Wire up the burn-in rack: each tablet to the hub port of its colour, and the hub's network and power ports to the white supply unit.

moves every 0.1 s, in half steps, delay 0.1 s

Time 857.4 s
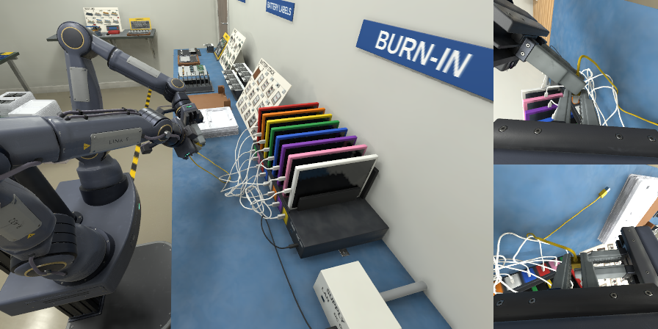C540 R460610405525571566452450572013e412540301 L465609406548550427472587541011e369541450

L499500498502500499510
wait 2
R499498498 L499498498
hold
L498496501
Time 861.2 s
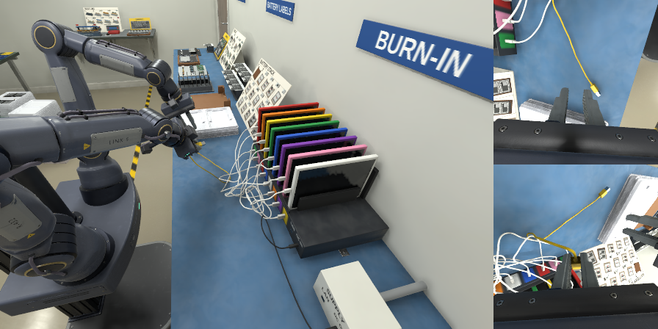C540 R460610405525571566452450572013e412540301 L447618445529595508409530473021e356539446

L490516518496474512500
L489518516493474512500
L488518515495474510500
L488518515495476510500
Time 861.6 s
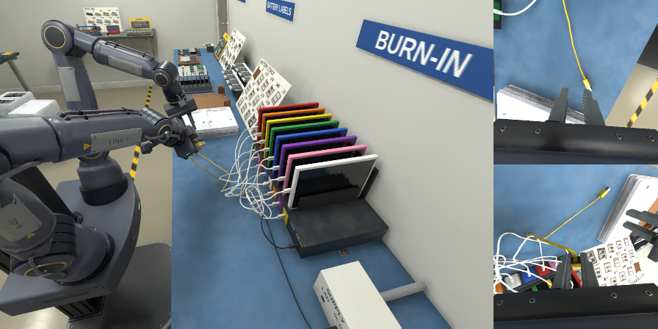C540 R460610405525571566452450572013e412540301 L445622449518598509414520454021e361540449

L491518513494476509500
L490518511494476509500
L491516508495478508500
L491518508495478508500
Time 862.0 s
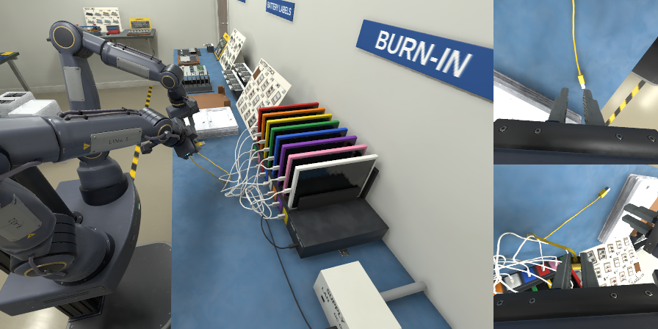C540 R460610405525571566452450572013e412540301 L443626452510599507422512438021e364541451

L490520506494478506500
L492520505494476506500
L492522503494476506500
L492526503493476504500
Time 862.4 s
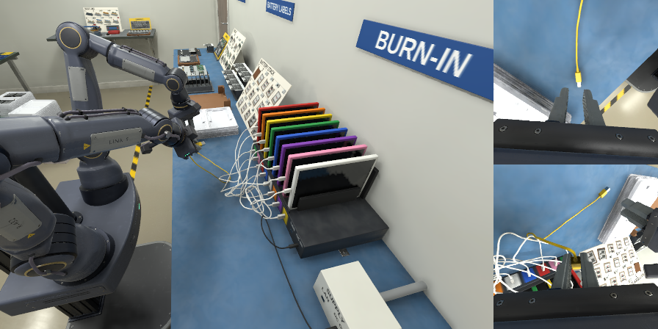C540 R460610405525571566452450572013e412540301 L442630453504600504434506425021e368542453

L492524503495478503500
L492522503495482503500e511506514
L494516502497486502500
L494510502498490501500
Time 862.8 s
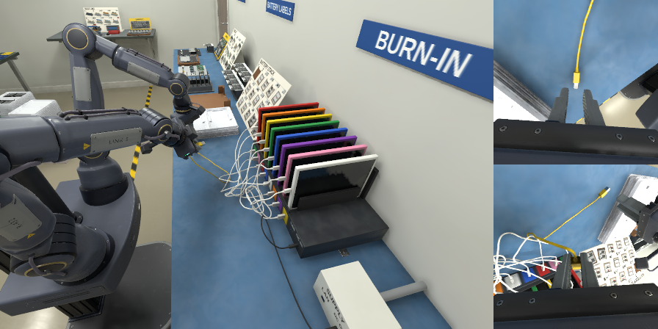C540 R460609405525571566452450572013e412540301 L441635454501600501445501417021e370542454

L496504498
L497500499500498500500
hold
hold
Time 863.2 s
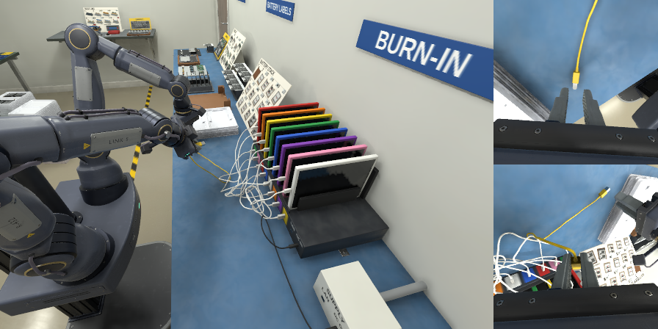C540 R460610405525571566452450572013e412540301 L440637454500600500449500414021e370543455

hold
L497518499500502500500
L494536502
L494546502500504500500
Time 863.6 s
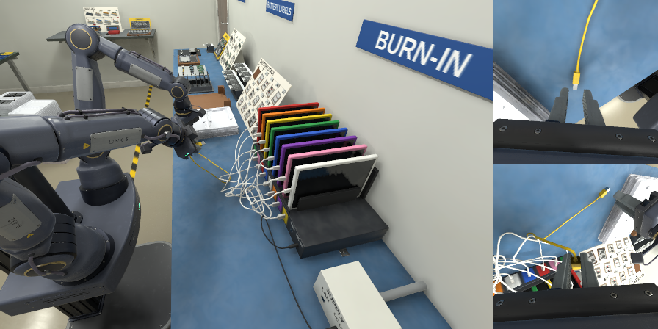C540 R460610405525571566452450572013e412540301 L440639454500600500448500414021e371543455

L496546500
L497538502
L498526501
L499516498
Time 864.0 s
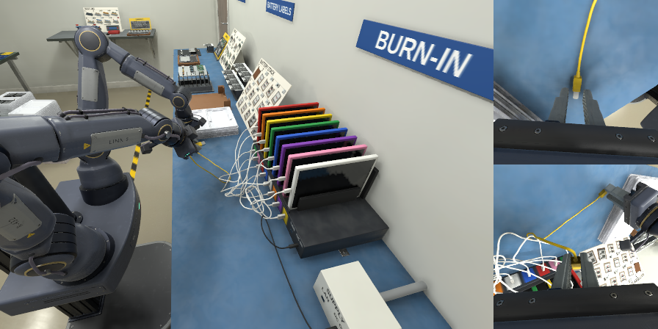C540 R460610405525571566452450572013e412540301 L439648455500600500447500415021e375545458

L498508497
hold
L499500498
L499500498500500500494
hold
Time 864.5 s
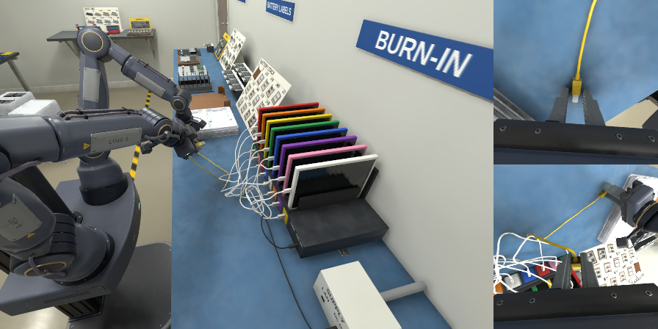C540 R460610405525571566452450572013e412540301 L439650455500600500447500415021e376545458

hold
hold
L497498499500500500495
hold
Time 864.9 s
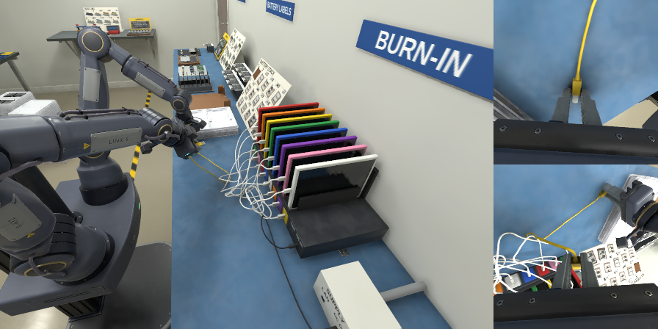C540 R460610405525571566452450572013e412540301 L439650455500600500447500415015e376545458

L500498500500500500496
hold
hold
hold
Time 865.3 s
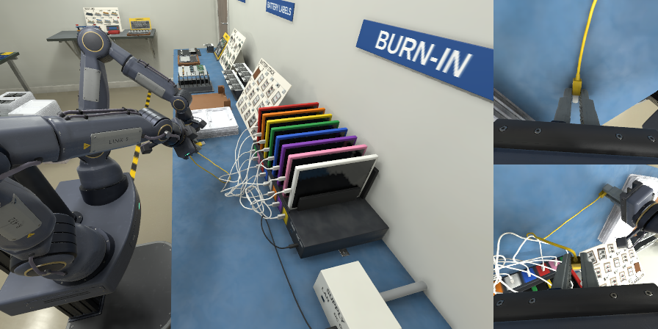C540 R460610405525571566452450572013e412540301 L439650455500600500447500415011e376546458

L497494499
L498490497500502500500
L498484497500504500500
L499480498500506500500
L499476498501506497500
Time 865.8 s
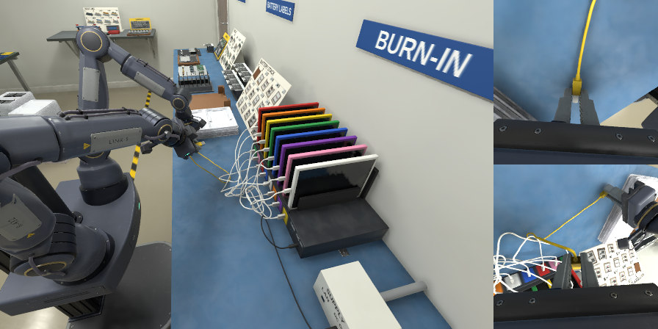C540 R460610405525571566452450572013e412540301 L439649455500600500446500416011e375545458

L501474497500506500500
L500472496500508500500
L500474496500510500500
L498474497502510499500
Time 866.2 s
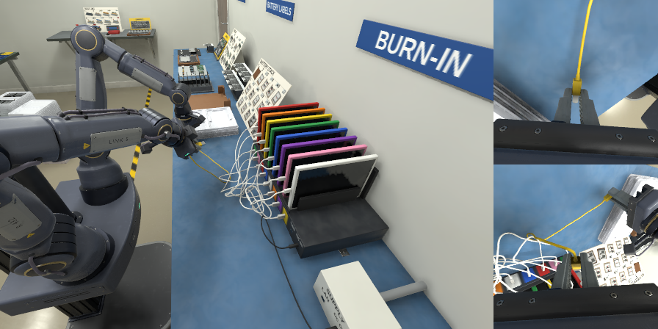C540 R460610405525571566452450572013e412540301 L439643454500600500442500419011e373544456

L498470494502512499500
R497496495 L498466489503514498500
R496494493 L497466488503516498500
R494492487 L496464486504518495500
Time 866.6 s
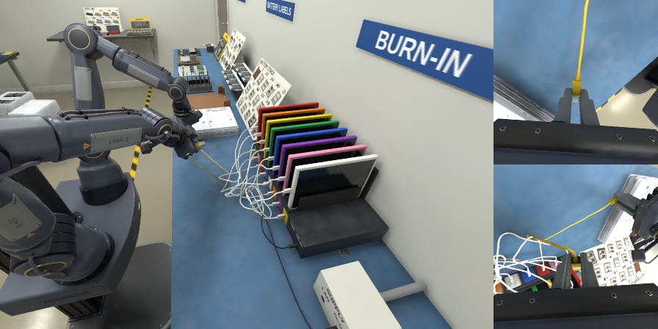C540 R460609405525571566452450572013e411540301 L439636453501600502433502426011e368542454

R493490485499502498500 L495464484504518495500
R491486482 L494464483504520495500
R491484479497502499500 L496464483506522494500
R491484475496504498500 L499464484506522494500
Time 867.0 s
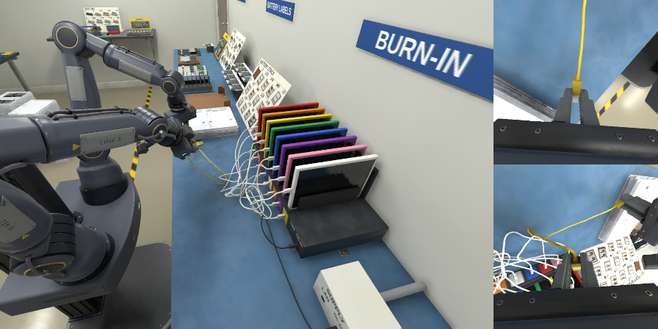C540 R459607402526571566452450572013e408540299 L438630450505600504425506435011e364541451

R493482474 L501464483506522494500
R493484471496504498500 L501466480505522492500
R495486470 L501468480503522491500
R495486470496504498500 L500466478503524491500
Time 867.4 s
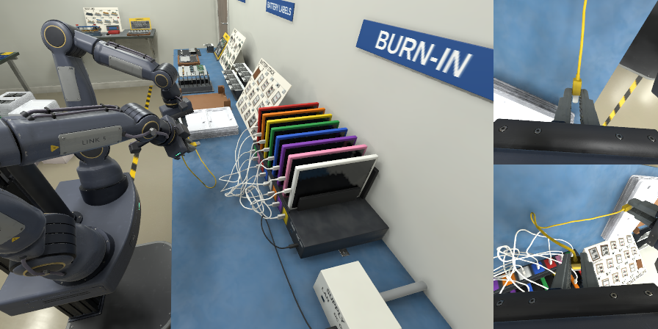C540 R458604397529572563454453575013e402539296 L439622446511599507415513449011e358539448

R495488470 L501464476505526490500
R498490471496504498500 L504464473506528487500
R500494471496504498500 L505464471505528485500
R503496472496504498500 L506462468504530483500
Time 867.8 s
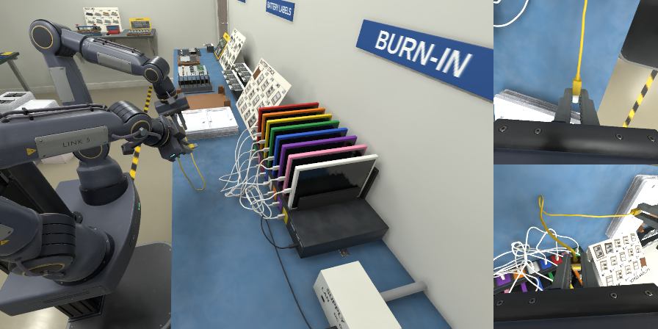C540 R457601390532573560455456578013e394539292 L440614441522597507408523469011e350539444

R507498470496504498500 L506464465505532482500
R509500466496504498500 L506466465503532482500
R510500460496504498500 L507468467501532480500
R511500455493504497500 L506470465500532481500
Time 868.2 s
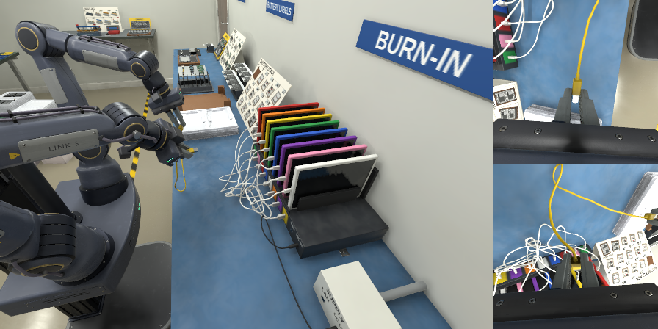C540 R459602383534574557457458580013e389539291 L441607433536593503407536492011e343539440

R512500452493506497500 L507474462500532481500
R514498451493506497500 L510476463498532482500
R514498451492506495500 L508478464496530483500
R517498449492506495500 L508482464496528483500
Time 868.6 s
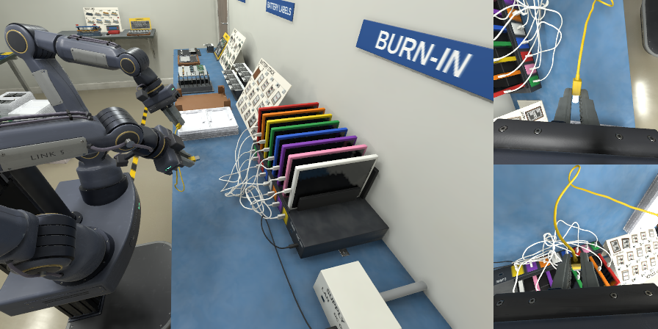C540 R461601374538576553459462583013e385540290 L443602427547588494412547511011e339540439

R518500446493506497500 L508486464497528485500
R519498448493506497500 L510490460497528488500
R519498448493506497500 L511490455494528487500
R516498451493506497500 L513490454493530485500
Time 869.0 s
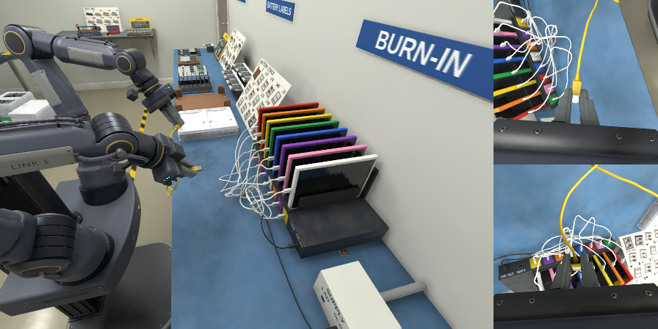C540 R465601363542577548461468586013e380540289 L445599419553583481422556528011e337541440

R514500455493504497500 L515490453493530485500
R515498460493504497500 L515492457492528488500
R511498462493504497500 L516492459494526490500
R508500469494504499500 L515494464495524492500
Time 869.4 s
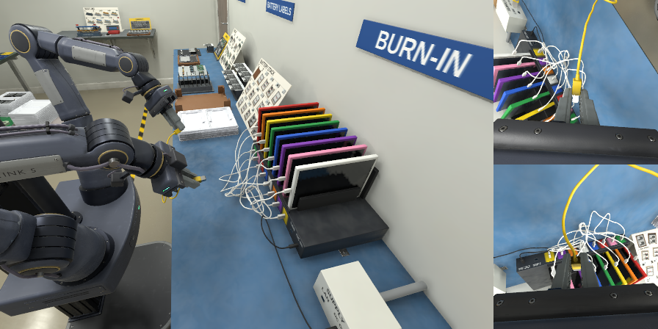C540 R469601353545579542464473589013e377541289 L448597409555576465436565540011e340541443

R507502474 L511496469493520493500
R507502481497502499500 L508496478494514494500
R505500490 L505496485498508497500
L500498493499504498500
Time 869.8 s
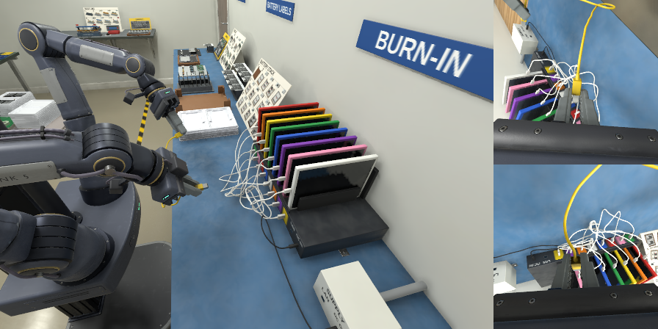C540 R471602347546580539465475591013e375541289 L451596402553571454446570546011e345540445

hold
L498498501
hold
R499500498
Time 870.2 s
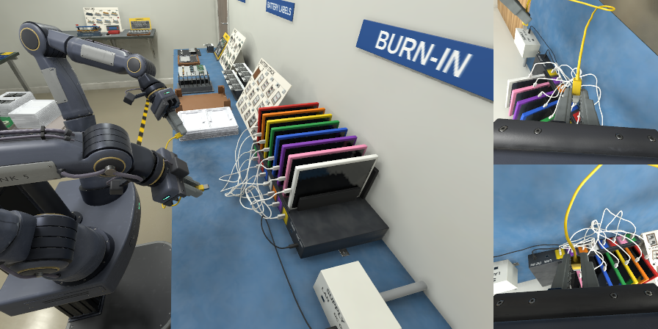C540 R471602347546580539466476591013e376541289 L452596401553571453447571547011e345540445

R502502496 L501500497500502500500
R507504493499502498500 L502500492499504498500
R516506488 L506500487498506497500
R521510482497502499500 L509502485498508497500
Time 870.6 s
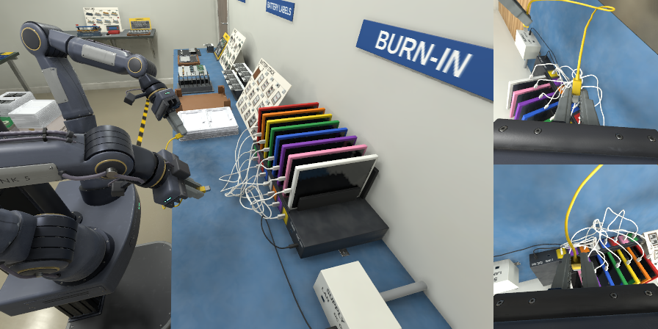C540 R473602346547579538466477591013e376541289 L452596400552570452449571547011e346540445

R530516476496502498500 L511502481495510496500
R535520473496502498500 L514504477494514494500
R537522469494504499500 L515504471494516494500
R540524470493504497500 L517504470494516494500
